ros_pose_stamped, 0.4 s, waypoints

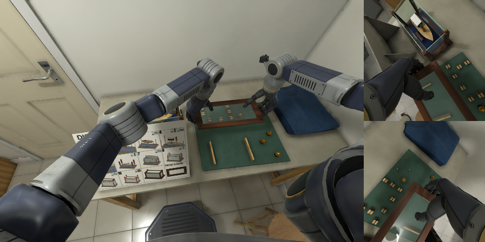R 503 -394 1006, 1 50 -87, -1 -87 -50, 66, tips 15 6 124, 21 87 125, 4 88 125, -13 87 121, -27 88 110. L 508 -166 1005, -1 -50 -87, -2 -87 50, 66, tips 15 -6 125, 21 -87 124, 4 -87 125, -12 -88 122, -27 -88 109. Base. Head -9 56. Camera 104 -14 1578, 54 -8 -84, -15 -99 0
right_pose: {position: {x: 0.5034, y: -0.3944, z: 1.0057}, orientation: {x: -0.966, y: 0.007, z: -0.002, w: 0.257}}
right_gripper: {position: 0.0658}
right_thumb: {thumb_x: 0.0148, thumb_y: 0.0065, thumb_z: 0.1242}
right_index: {index_x: 0.0210, index_y: 0.0869, index_z: 0.1254}
right_middle: {middle_x: 0.0041, middle_y: 0.0875, middle_z: 0.1252}
right_ring: {ring_x: -0.0126, ring_y: 0.0873, ring_z: 0.1212}
right_little: {little_x: -0.0271, little_y: 0.0881, little_z: 0.1095}
left_pose: {position: {x: 0.5084, y: -0.1661, z: 1.0053}, orientation: {x: 0.966, y: -0.009, z: -0.004, w: 0.258}}
left_gripper: {position: 0.0658}
left_thumb: {thumb_x: 0.0151, thumb_y: -0.0065, thumb_z: 0.1248}
left_index: {index_x: 0.0210, index_y: -0.0871, index_z: 0.1245}
left_middle: {middle_x: 0.0041, middle_y: -0.0874, middle_z: 0.1254}
left_ring: {ring_x: -0.0125, ring_y: -0.0877, ring_z: 0.1216}
left_little: {little_x: -0.0271, little_y: -0.0884, little_z: 0.1094}
base: {forward: 0.0000, left: 0.0000, turn_left: 0.000}
head: {pan: -0.149, tilt: 0.986}

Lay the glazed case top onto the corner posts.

right_pose: {position: {x: 0.5582, y: -0.3412, z: 1.0279}, orientation: {x: -0.965, y: 0.018, z: -0.004, w: 0.260}}
right_gripper: {position: 0.0653}
right_thumb: {thumb_x: 0.0149, thumb_y: 0.0067, thumb_z: 0.1242}
right_index: {index_x: 0.0210, index_y: 0.0871, index_z: 0.1255}
right_middle: {middle_x: 0.0040, middle_y: 0.0869, middle_z: 0.1251}
right_ring: {ring_x: -0.0126, ring_y: 0.0873, ring_z: 0.1221}
right_little: {little_x: -0.0271, little_y: 0.0902, little_z: 0.1089}
left_pose: {position: {x: 0.5594, y: -0.1145, z: 1.0274}, orientation: {x: 0.966, y: -0.019, z: -0.005, w: 0.257}}
left_thumb: {thumb_x: 0.0152, thumb_y: -0.0064, thumb_z: 0.1248}
left_index: {index_x: 0.0210, index_y: -0.0871, index_z: 0.1255}
left_middle: {middle_x: 0.0041, middle_y: -0.0880, middle_z: 0.1253}
left_ring: {ring_x: -0.0122, ring_y: -0.0874, ring_z: 0.1216}
left_little: {little_x: -0.0275, little_y: -0.0897, little_z: 0.1090}
base: {forward: 0.0001, left: 0.0002, turn_left: 0.000}
head: {pan: -0.146, tilt: 0.982}
